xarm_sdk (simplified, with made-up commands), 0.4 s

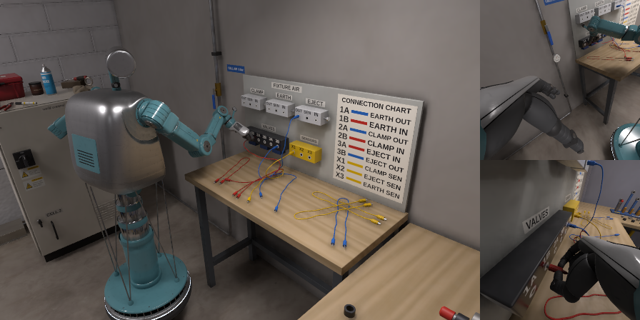R 616 -316 124, 53 -9 -84, -27 -96 -6, 1, tips 17 34 106, 18 56 109, 7 45 63. L 306 350 230, -17 -38 -91, -91 42 0, 96, tips 15 12 123, 21 -106 124, 4 -106 125. Base. Camera -813 -1308 790, 73 55 -41, 58 -81 -6
right.set_servo_cartesian([615.5, -315.8, 124.2, -175.7, -32.6, -18.0])
right.set_gripper_position(13)
right.move_thumb(16.6, 34.2, 106.0)
right.move_index(18.4, 56.4, 108.5)
right.move_middle(6.6, 45.0, 62.5)
left.set_servo_cartesian([306.4, 349.7, 230.3, -179.9, -24.9, -114.8])
left.set_gripper_position(850)
left.move_thumb(15.2, 12.0, 123.1)
left.move_index(21.2, -105.7, 124.2)
left.move_middle(4.1, -106.2, 125.3)
base.move(0.0, 0.0, 0.0)

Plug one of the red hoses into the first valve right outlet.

right.set_servo_cartesian([615.9, -316.0, 123.7, -175.7, -32.5, -17.9])
right.set_gripper_position(61)
right.move_thumb(16.6, 30.1, 106.1)
right.move_index(18.3, 60.8, 107.7)
right.move_middle(6.6, 45.1, 62.5)
left.set_servo_cartesian([306.7, 349.7, 230.2, -179.9, -25.0, -114.8])
base.move(-0.1, 0.0, 0.0)
